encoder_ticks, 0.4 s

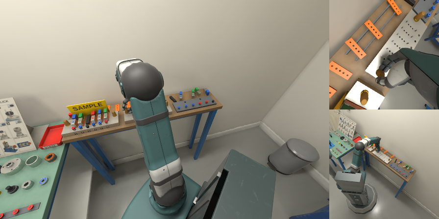R joints 27 18 102 60 104, 512 -197 59, 40 45 -80, -52 -60 -60, 23, tips 15 29 124, 24 65 124, 6 69 125. Torso joints 544. Base. Head -53 44. Camera -10 107 600, 43 -57 -69, -80 -60 0
2355,2254,3205,2728,3233,23,15,29,124,24,65,124,6,69,125,544,0,0,2048,1446,2548

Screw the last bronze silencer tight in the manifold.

2326,2232,3236,2722,3675,8,16,42,121,23,61,124,6,64,124,544,0,0,2048,1446,2548
